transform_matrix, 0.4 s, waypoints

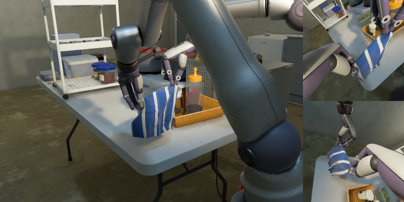R 524 245 242, 1 7 -100, 25 96 7, 0, tips 17 42 138, 23 55 138, 5 53 139, -12 53 134. L 465 381 186, -13 -21 -97, -98 -13 16, 0, tips 17 -43 138, 23 -57 139, 5 -55 139, -12 -53 134. Camera -368 519 481, 93 -20 -32, -22 -98 -3
right matrix: -0.967 0.253 0.014 0.524 0.253 0.965 0.068 0.245 0.004 0.069 -0.998 0.242; gripper: 0.000; thumb: 0.017 0.042 0.138; index: 0.023 0.055 0.138; middle: 0.005 0.053 0.139; ring: -0.012 0.053 0.134
left matrix: 0.164 -0.978 -0.131 0.465 -0.968 -0.134 -0.213 0.381 0.191 0.162 -0.968 0.186; gripper: 0.000; thumb: 0.017 -0.043 0.138; index: 0.023 -0.057 0.139; middle: 0.005 -0.055 0.139; ring: -0.012 -0.053 0.134

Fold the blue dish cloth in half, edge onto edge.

right matrix: -0.967 0.254 0.012 0.530 0.254 0.965 0.062 0.233 0.005 0.063 -0.998 0.236; thumb: 0.019 0.063 0.131; index: 0.022 0.042 0.133; middle: 0.005 0.046 0.135; ring: -0.012 0.054 0.134
left matrix: 0.187 -0.964 -0.191 0.463 -0.977 -0.161 -0.142 0.377 0.106 0.213 -0.971 0.221; gripper: 0.001; thumb: 0.018 -0.063 0.130; index: 0.022 -0.046 0.134; middle: 0.005 -0.047 0.135; ring: -0.013 -0.053 0.134
